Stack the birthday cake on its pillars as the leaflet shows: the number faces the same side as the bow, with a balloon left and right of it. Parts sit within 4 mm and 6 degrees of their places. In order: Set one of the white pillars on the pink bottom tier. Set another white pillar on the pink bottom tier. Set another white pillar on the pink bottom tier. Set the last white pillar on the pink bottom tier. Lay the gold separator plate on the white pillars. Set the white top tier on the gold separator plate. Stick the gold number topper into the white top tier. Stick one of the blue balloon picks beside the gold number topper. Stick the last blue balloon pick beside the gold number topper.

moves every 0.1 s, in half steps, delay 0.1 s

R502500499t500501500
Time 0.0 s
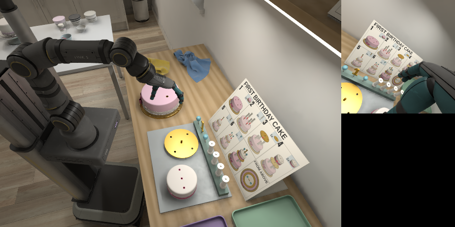C550 R486629370501600501599499489081t513490603i518589604m503589605e384592380

R507504497t500506501i500494501m500494500
R516510496t500511501i500489501m500488500
R533528490t500515501i500487501m500488500
R553554486t500513500i500489500m500488500
R572580480t500511500i500489500m500488500
R582596478500498500500t500510500i500490500m500488500
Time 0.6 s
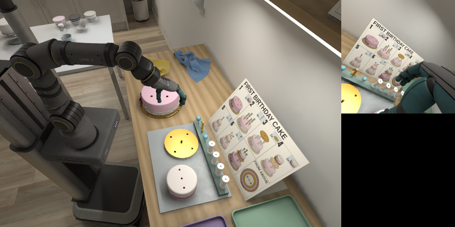C550 R489632369501600501599499489062t513503605i518577606m503578605e388592379

R588602476500496500500t500506500i500496500m500495500
R590604477t500504500i500495500m500495500
R593602478499494498500t500504499i500496499m500498499
R596602481t501518496i500487497m500493498
R593602484501494497500t500503500i500497500m500498500
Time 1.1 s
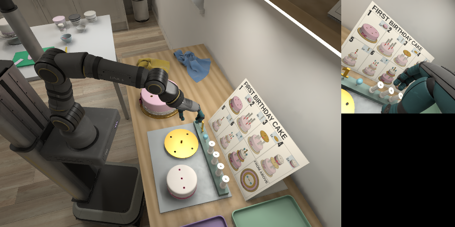C550 R506652365500600501600500491039t513514605i518565606m503565605e407596374

R590606486t500496501i500503501m500500501
R579602486501496497500m500502501
R566594487
R548576490499498498500i500501500
R532558493
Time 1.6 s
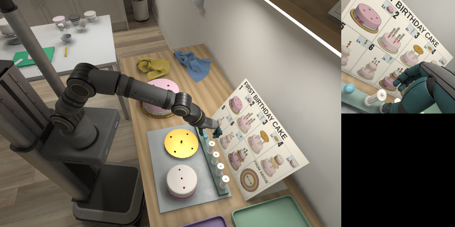C550 R526676361500600502600500495035t513516605i518563606m503563605e427607369

R518536497
R508518499
R502506499
hold
hold
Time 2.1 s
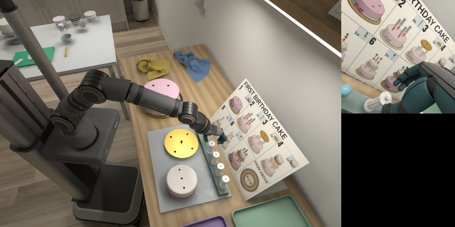C550 R530684360501600501600500495036t513515605i518564605m503563605e432612368

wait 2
R499512498
R499526498
R500536500
R500538500
R498536501
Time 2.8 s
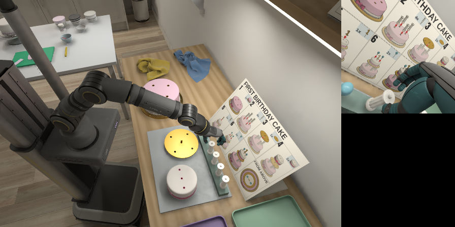C550 R530686360501600501600499495036t513515605i518564605m503563605e433613368

R499528498
R499518498
hold
hold
hold
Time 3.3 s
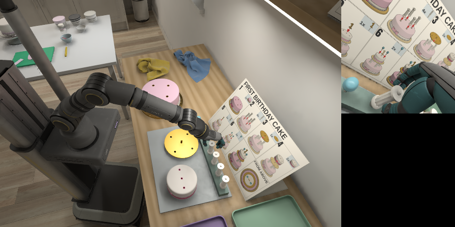C550 R530693360501600501600499495036t513515605i518564605m503563605e434614368

hold
R500500500t500506500i500495500m500495500
R500502500
Rt500506500i500494500m500495500
R499502498t500505500i500494500m500495500
Rt500505500i500494500m500495500
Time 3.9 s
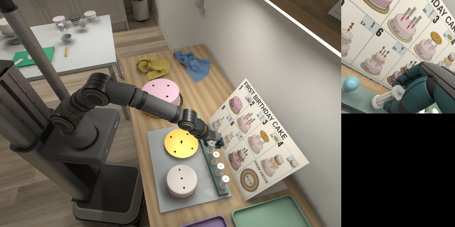C550 R530693360501600501600499495025t513521605i518558606m503558605e434614368

Rt500505500i500494500m500495500
Rt500504500i500494500m500495500
Rt500505500i500494500m500495500
Rt499500500i500499500m500495500
R500496500m500495500
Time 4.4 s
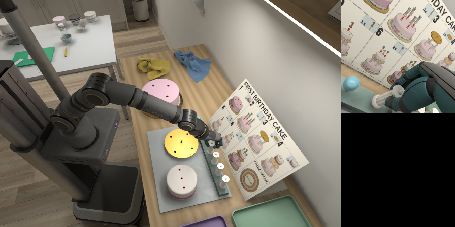C550 R530693360501600501600499495013t513526605i518551606m504551605e434614368

R500480500t500504499i500496499m500499500
R500462500t501510498i500493498m500500499
R500450500t501512497i500492498m500499499
R498450501m500498498
R487458505m500497498
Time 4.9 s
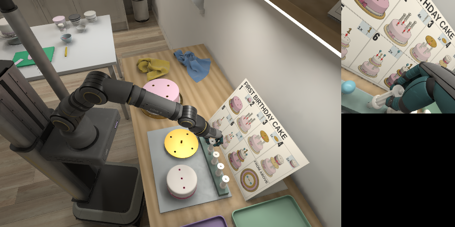C550 R530688360501600501600499495011t513527605i519550606m503550606e433613368

R472466516
R446470536500494500500
R425470558500490500500
R414468578501486502500
R413468591501482502500i499492497
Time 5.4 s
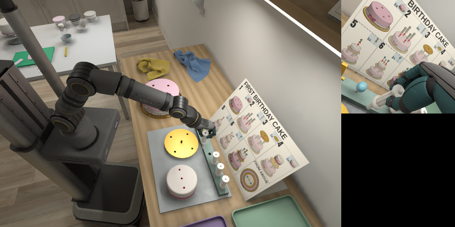C550 R521680367501600501600499499010t513527605i519550606m503550605e425606371

R421466601501480502500t502511497i498491497
R429466608501478502500t502512496i498490496m500496499
R438464615501476502500
R446466618501476502500
R453466620500474500500i500491497m501497499
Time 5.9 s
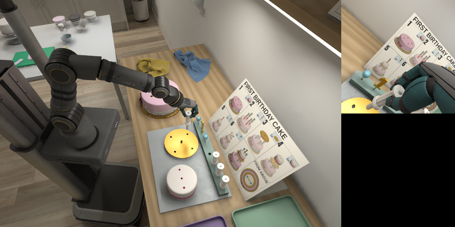C550 R507674387501600502599499512010t513527605i517549606m503549605e410597377

R458468622500474500500t501512497m501498499
R462470625500474500500t501510497i500492497
R464472626501474502500
R465476628501474502500
R465480628501476502500i499493498
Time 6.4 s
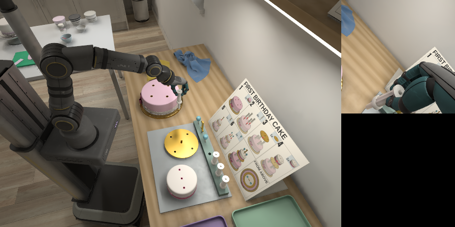C550 R497667416500600501595499532010t513527605i518549606m504549605e404595381

R465486628500476500500
R462492627500478500500
R460500626502478499500
R457506620502480499500
R460516606503484501500t501511497i499491497
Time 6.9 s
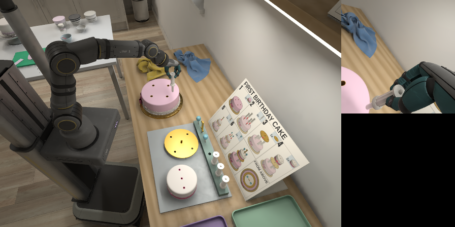C550 R491665440500600501589500546010t513527605i518550606m504549605e407596386

R466520588501488502500
R475522563t501512497
R480520541t501510497
R489514520t501509498i500492498
hold
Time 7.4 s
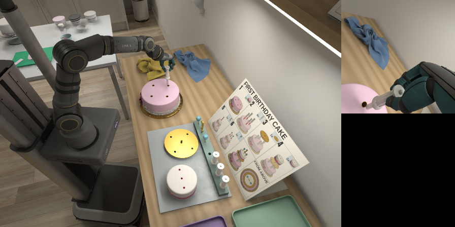C550 R484669458499600501585500553010t513527605i517550606m504549605e410598392

R500502500502500499500i500492497
Rm500498499
hold
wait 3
R500496496
hold
